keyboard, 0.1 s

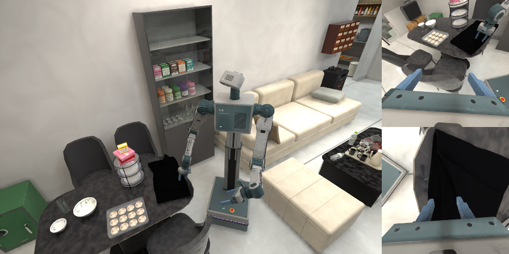R -178 1342 1203, -26 95 -14, -83 -30 -47, 53. L 141 1063 775, -79 56 23, 45 29 85, 110. Camera 2162, -4 55 83, 100 8 0

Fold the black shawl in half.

R> a9 f4 w5 i2 l3
